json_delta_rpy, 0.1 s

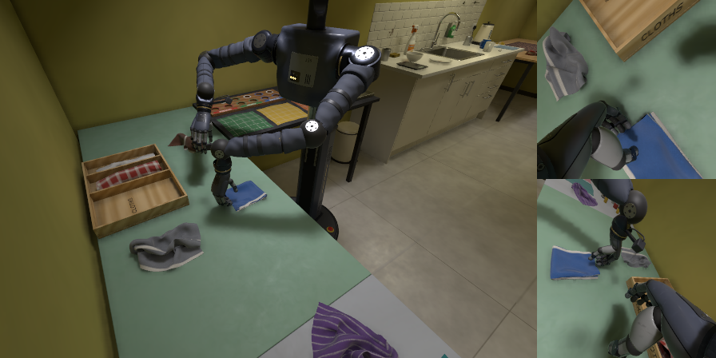R 445 -243 152, 0 0 -100, 85 52 0, 80, tips 15 -1 124, 21 94 125, 4 94 125, -13 95 121, -27 94 107. L 524 -34 38, -53 18 -83, -80 20 56, 32, tips 15 -24 124, 21 -70 125, 4 -71 125, -13 -71 122, -28 -73 109. Base. Camera 1059 566 732, -63 -48 -61, -62 78 2

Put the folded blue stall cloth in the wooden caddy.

{"right": {"grip": 0.84}, "left": {"position": {"x": 6.5, "y": -1.5, "z": 1.8}, "rotation": {"roll": -0.1, "pitch": -0.9, "yaw": 0.0}, "grip": 0.35}}
